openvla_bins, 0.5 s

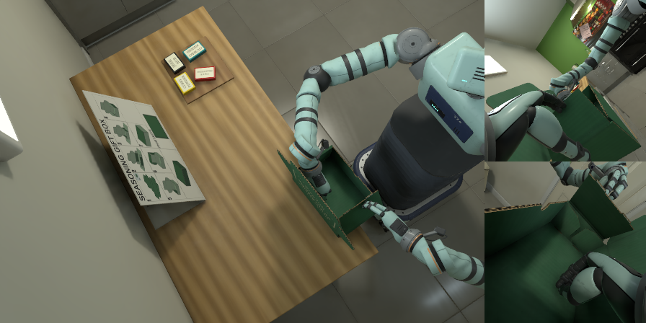R 256 96 1323, 9 34 94, 47 81 -34, 0, tips 9 38 101, 17 39 102, 3 43 103. L 387 156 1168, -27 -4 96, 65 72 22, 75, tips 13 4 105, 18 -84 105, 3 -83 105. Base. Camera 2190, -9 -33 -94

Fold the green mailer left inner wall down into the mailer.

128 128 128 128 128 128 0 128 128 128 128 128 128 128 128 128 108 121 164 82 178 143 239 128 128 128 128 129 129 128 128 128 128 128 128
